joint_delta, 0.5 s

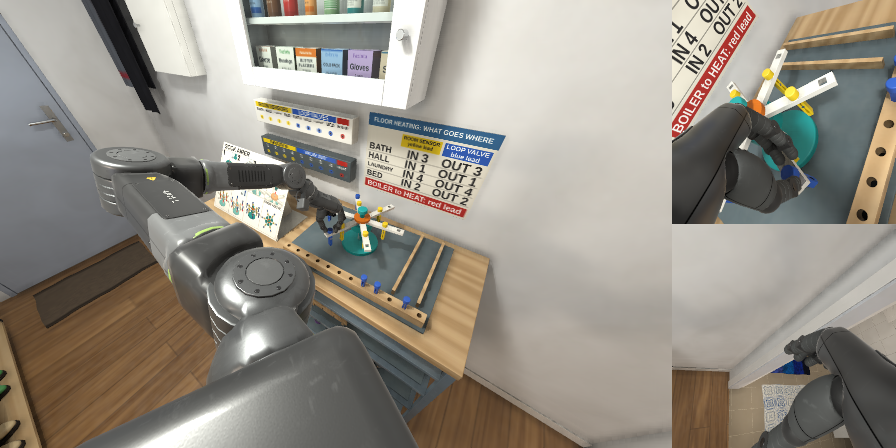R joints 126 22 -74 54 -100 102 -149, 539 -175 610, -1 0 -100, 100 0 -1, 96, tips 15 -12 123, 21 106 124, 4 106 125, -13 107 122, -28 104 102. L joints 77 120 -96 106 116 -38 -38, 242 575 153, 2 -1 -100, -99 16 -2, 17, tips 14 -30 124, 24 -61 126, 6 -63 125, -10 -42 56, -22 -42 51. Torso joints 393. Base. Head 65 40. Camera 26 79 634, 32 69 -65, 90 -43 0

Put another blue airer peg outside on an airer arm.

R501498500496500500498500 L465433517651404522546512t501506500i500491500m500493500r500502506l501503508 T499 B500500500
